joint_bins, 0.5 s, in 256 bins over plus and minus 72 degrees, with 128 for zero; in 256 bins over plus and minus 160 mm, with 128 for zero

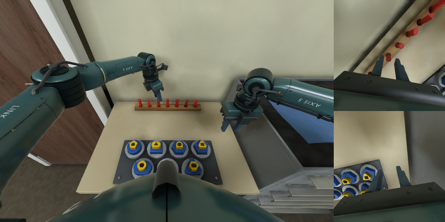R joints 76 60 -80 117 -97 91 56, 401 -247 117, 0 0 -100, 0 -100 0, 39. L joints 87 8 -99 46 -81 70 -23, 627 47 90, 11 -17 -98, -87 -50 -1, 30. Torso joints 385. Base. Head 0 46. Camera 110 0 514, 70 0 -72, 0 -100 0

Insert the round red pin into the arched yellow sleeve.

129 126 128 125 128 128 130 71 125 126 129 122 129 127 124 69 128 128 128 128 128 128
